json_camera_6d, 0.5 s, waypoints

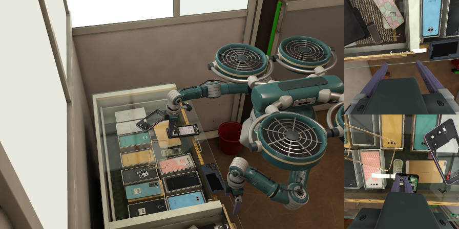R -10 89 1776, -10 74 67, -18 -67 72, 10. L 241 358 1416, 0 73 68, -22 -66 71, 80. Camera 1305, 0 -73 -68
{"right": {"position": [-0.010, 0.089, 1.776], "rotation": [-0.979, 0.051, -0.196, -0.178, -0.673, 0.718], "gripper": 0.010}, "left": {"position": [0.241, 0.358, 1.416], "rotation": [-0.975, 0.151, -0.160, -0.220, -0.664, 0.714], "gripper": 0.080}}

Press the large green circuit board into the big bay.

{"right": {"position": [-0.011, 0.092, 1.781], "rotation": [-0.979, 0.047, -0.200, -0.179, -0.672, 0.718], "gripper": 0.007}, "left": {"position": [0.241, 0.358, 1.416], "rotation": [-0.975, 0.151, -0.160, -0.220, -0.665, 0.714], "gripper": 0.080}}
